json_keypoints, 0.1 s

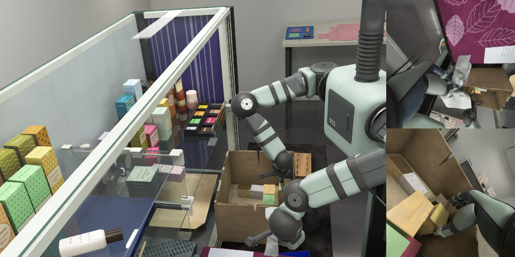R 210 -244 138, -13 -10 -99, -39 -91 14, 69, tips 12 -1 104, 17 80 105, 3 80 105, -11 80 102. L 415 224 358, 4 -93 -36, 55 -28 79, 0, tips 12 -34 104, 18 -43 106, 3 -40 106, -10 -38 102. Base. Camera 702 966 1093, -11 -88 -46, -98 19 -11
{"right": {"points": [226.2, -232.5, 256.0, 227.5, -204.2, 131.3, 192.8, -284.7, 144.0], "thumb": [12.5, -1.3, 104.4], "index": [17.3, 79.8, 105.1], "middle": [3.2, 79.9, 104.9], "ring": [-10.7, 80.2, 102.2]}, "left": {"points": [410.3, 336.3, 401.5, 420.3, 221.6, 366.3, 409.3, 227.2, 350.5], "thumb": [11.9, -34.5, 104.3], "index": [18.3, -42.5, 105.6], "middle": [3.5, -40.1, 106.4], "ring": [-10.4, -38.2, 102.5]}, "base": [0.0, 0.0, 0.000]}

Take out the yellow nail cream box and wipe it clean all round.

{"right": {"points": [226.7, -232.1, 254.4, 228.1, -203.9, 129.7, 193.2, -284.1, 142.5], "thumb": [12.6, -0.8, 104.4], "index": [17.2, 79.3, 105.1], "middle": [3.3, 79.4, 104.9], "ring": [-10.6, 79.7, 102.1]}, "left": {"points": [410.4, 336.1, 401.5, 420.4, 221.4, 366.3, 409.4, 227.0, 350.5], "thumb": [18.0, -68.4, 83.4], "index": [15.2, -20.3, 93.5], "middle": [4.7, -27.4, 98.3], "ring": [-10.4, -38.4, 102.4]}, "base": [0.0, 0.1, 0.000]}
